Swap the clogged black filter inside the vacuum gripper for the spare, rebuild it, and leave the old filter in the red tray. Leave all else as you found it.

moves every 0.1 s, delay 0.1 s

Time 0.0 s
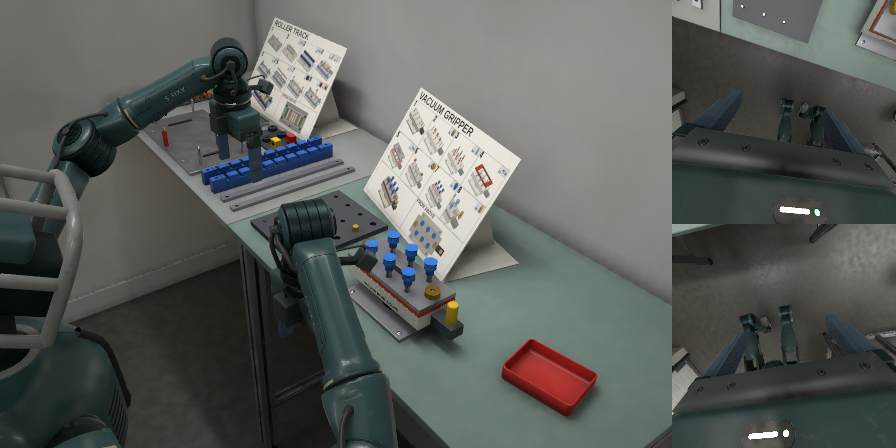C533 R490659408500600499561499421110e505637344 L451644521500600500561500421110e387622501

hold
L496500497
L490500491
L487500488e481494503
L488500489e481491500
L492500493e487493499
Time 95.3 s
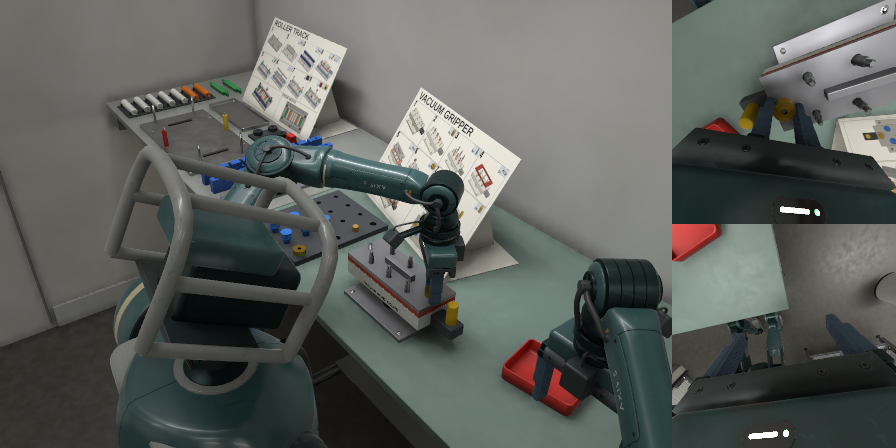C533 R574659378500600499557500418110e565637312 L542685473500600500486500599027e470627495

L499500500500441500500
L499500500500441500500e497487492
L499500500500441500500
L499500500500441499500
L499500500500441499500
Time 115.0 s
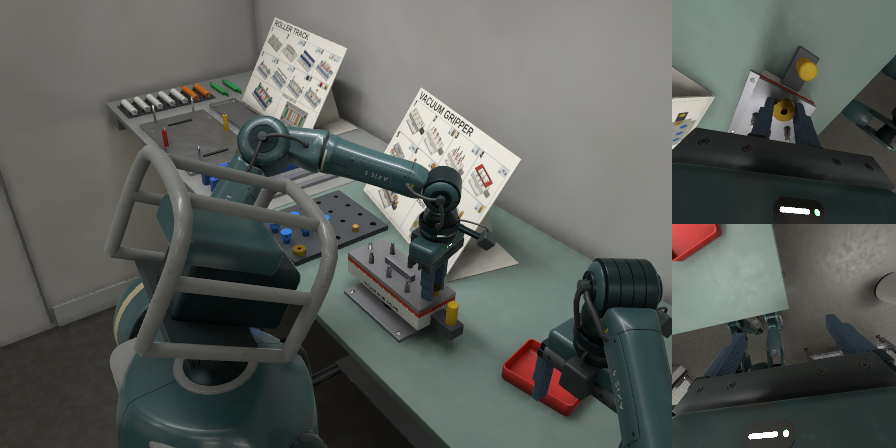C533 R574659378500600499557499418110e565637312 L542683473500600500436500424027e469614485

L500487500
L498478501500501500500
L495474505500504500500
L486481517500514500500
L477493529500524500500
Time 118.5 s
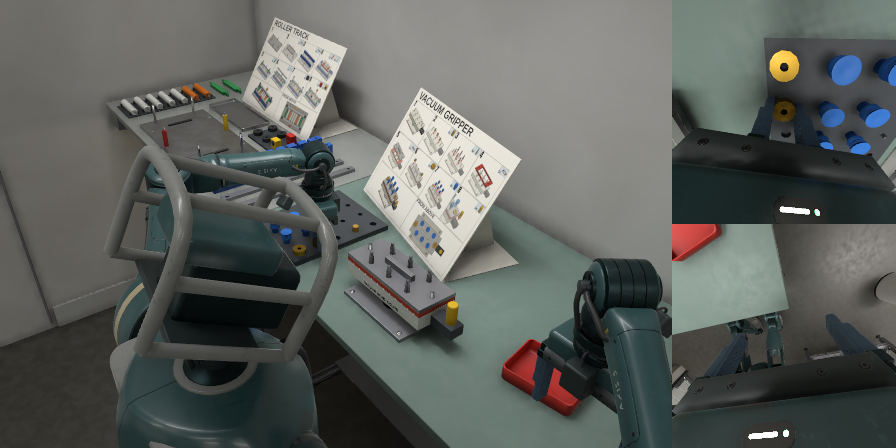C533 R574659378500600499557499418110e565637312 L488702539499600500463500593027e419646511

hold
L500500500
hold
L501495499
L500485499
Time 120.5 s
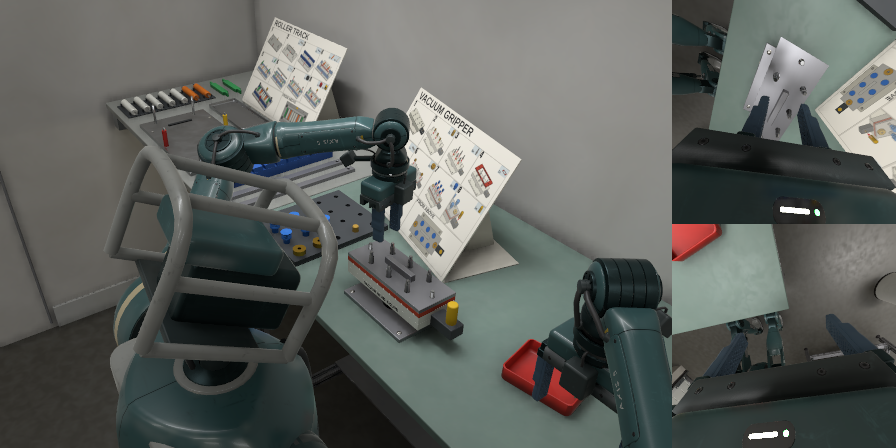C533 R574659378500600499557499418110e565637312 L524668498499600500570500571041e450627504

L509517490500510499500
L503516497500504500500
L500511499
L500506500
L500502501
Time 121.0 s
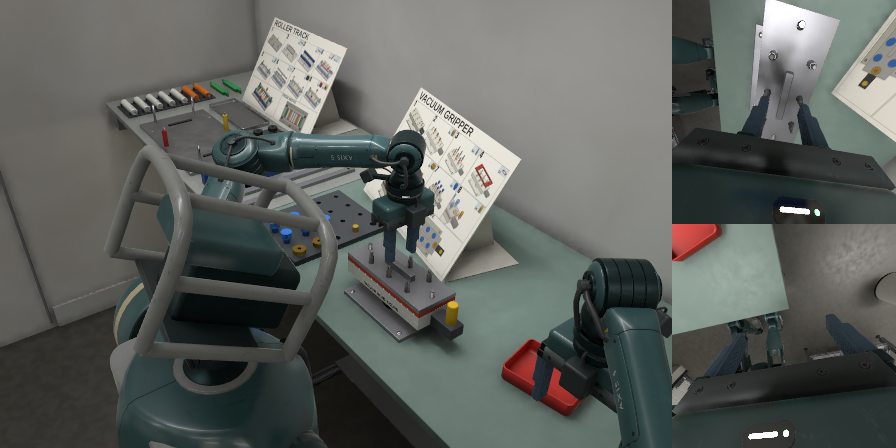C533 R574659378500600499557499418110e565637312 L529676493500600501583500556041e455629503

hold
hold
hold
L500500500500500500476
hold
hold
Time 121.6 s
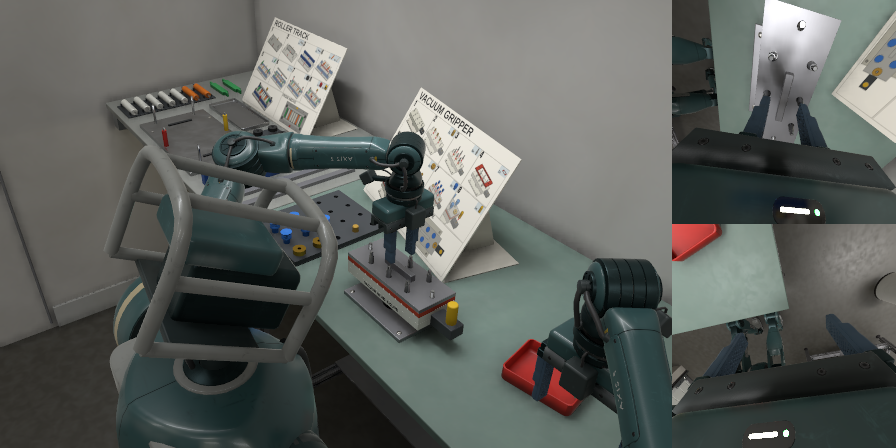C533 R574659378500600499557499418110e565637312 L529676493500600501583500556034e455629504

hold
hold
hold
L500501500
L500504499499499500500
L501508499
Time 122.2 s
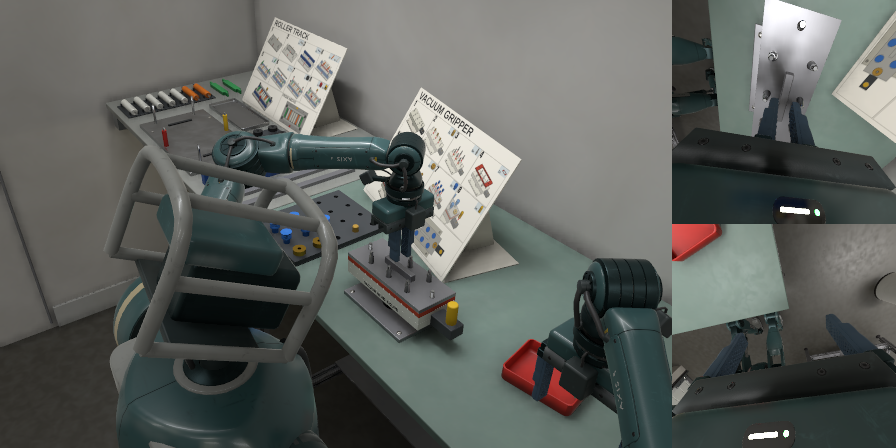C533 R574659378500600499557499418110e565637312 L529677493500600500583500556017e455629504

L501511500
L500512500
L499512500
L500510500
L500508500
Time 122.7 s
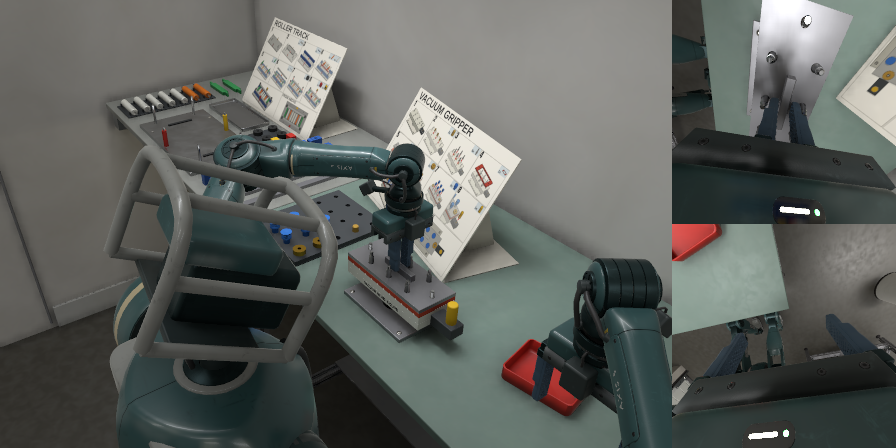C533 R574659378500600499557499418110e565637312 L529683493500600500582501557017e455632505

L500506500
hold
hold
hold
L500500500500500500483
hold
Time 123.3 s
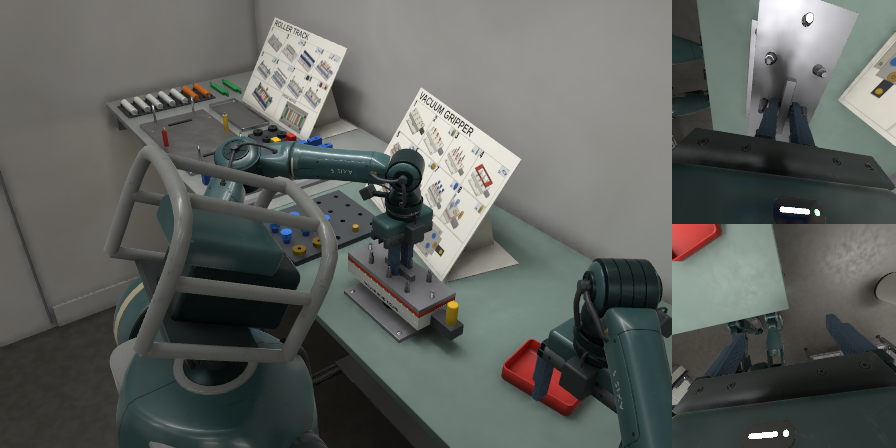C533 R574659378500600499557499418110e565637312 L529685493500600500582501557017e455633505

hold
hold
L500496500
L500490500
L500484500
L500481499
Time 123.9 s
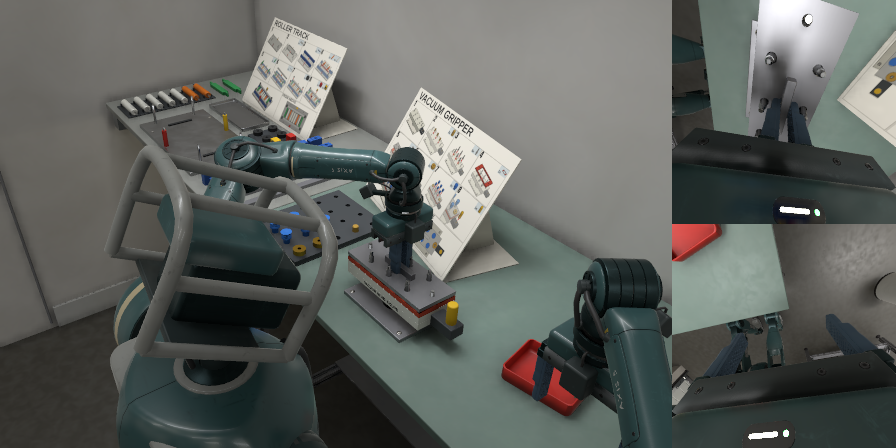C533 R574659378500600499557499418110e565637312 L529683493499600500582501557012e455632505

L500478499
L500478500
L500483500
hold
L500497500
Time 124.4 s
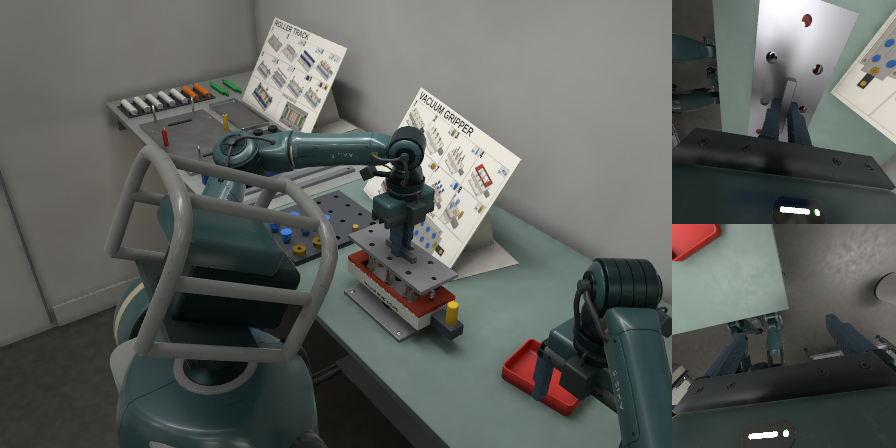C533 R574659378500600499557499418110e565637312 L529674493500600500582501557012e455629503

hold
hold
L502492490e503492495
L505486479
L509489465
L511496455
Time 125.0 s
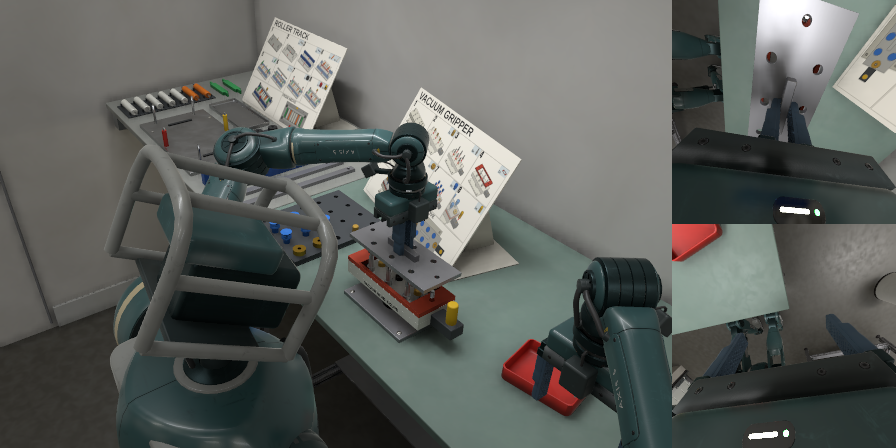C533 R574659378500600499557499418110e565637312 L530670488500600500582501557012e457626501

L512500450
L512500449e521490482
L512501450e522490480
L512501450e523491478
L512501450
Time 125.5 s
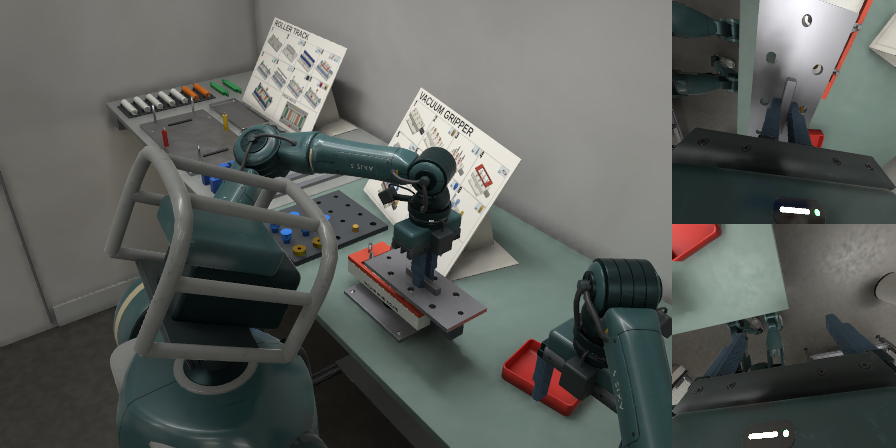C533 R574659378500600499557499418110e565637312 L536670462500600500582501557012e468622493

L512502450
L511508452
L510517457
L507529471
L504539486
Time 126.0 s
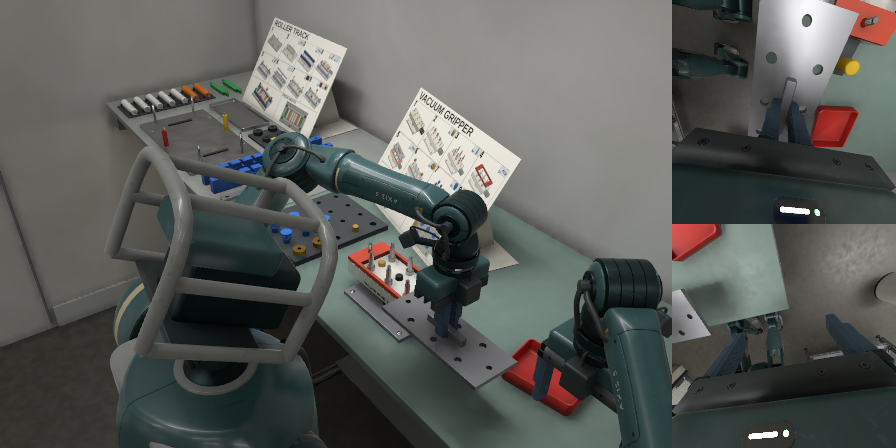C533 R574659378500600499557499418110e565637312 L543675436500600500582500557012e482620480

L501542496e509513502
L499540500e507512503
L499534501
L500527501
L500518500
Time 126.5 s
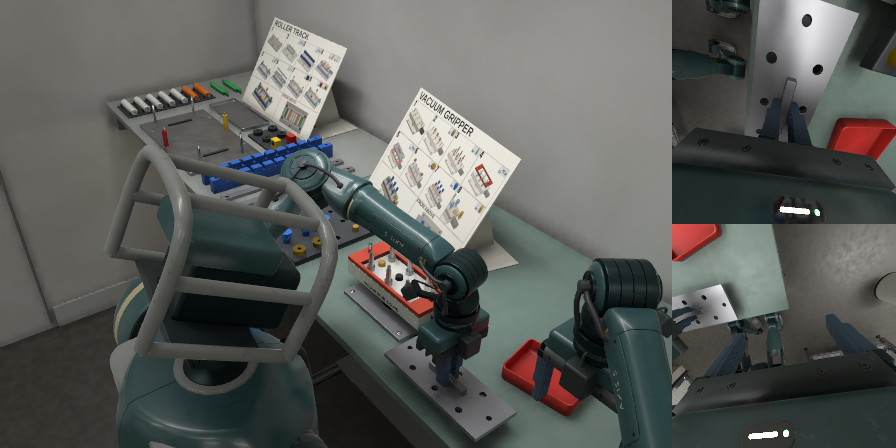C533 R574659378500600499557499418110e565637312 L544697432500600500582501557012e488628480

L500512500
L500507500
L500504500
L500502500
hold
